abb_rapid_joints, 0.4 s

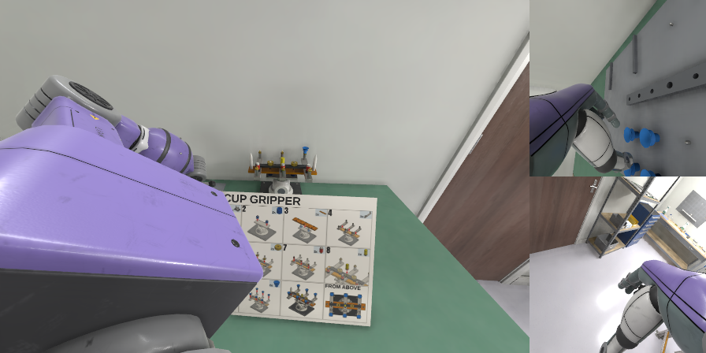R joints 45 110 21 99 103 -92 23, 380 -438 476, 0 0 -100, 98 -18 0, 96, tips 15 -12 123, 21 106 124, 4 106 125, -13 107 122. L joints 72 116 -96 96 59 -73 88, 31 700 83, -58 -8 -81, 18 -98 -3, 26, tips 15 -18 124, 15 -76 126, 7 -44 74, -10 -41 66. Torso joints 432. Base. Head 63 32. Camera 127 80 517, 39 76 -52, 89 -45 0
T_ROB_R: MoveAbsJ [45.5,109.8,20.8,98.7,103.2,-91.5,23.1], vmax, fine, tool0;
T_ROB_R: g_MoveTo 96.0;
T_ROB_R: Set_thumb [15.0,-12.0,123.1];
T_ROB_R: Set_index [21.1,105.7,124.2];
T_ROB_R: Set_middle [4.0,106.2,125.3];
T_ROB_R: Set_ring [-12.5,106.7,121.6];
T_ROB_L: MoveAbsJ [71.9,115.6,-95.9,95.8,58.8,-73.3,87.6], vmax, fine, tool0;
T_ROB_L: g_MoveTo 26.4;
T_ROB_L: Set_thumb [14.9,-18.2,124.3];
T_ROB_L: Set_index [15.3,-75.6,125.7];
T_ROB_L: Set_middle [6.5,-43.5,74.2];
T_ROB_L: Set_ring [-9.8,-40.6,66.0];
Set_torso [432.1];
Set_base [0.0,0.0,0.0];
Set_head [63.1,31.5];

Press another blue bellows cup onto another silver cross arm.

T_ROB_R: Set_thumb [14.9,-11.9,123.1];
T_ROB_L: MoveAbsJ [71.7,114.5,-97.1,95.3,58.2,-72.1,88.6], vmax, fine, tool0;
T_ROB_L: g_MoveTo 26.5;
T_ROB_L: Set_thumb [15.0,-18.0,124.3];
T_ROB_L: Set_index [15.4,-75.6,125.6];
T_ROB_L: Set_middle [6.5,-43.5,73.4];
T_ROB_L: Set_ring [-9.8,-40.6,66.1];
Set_head [63.0,31.5];
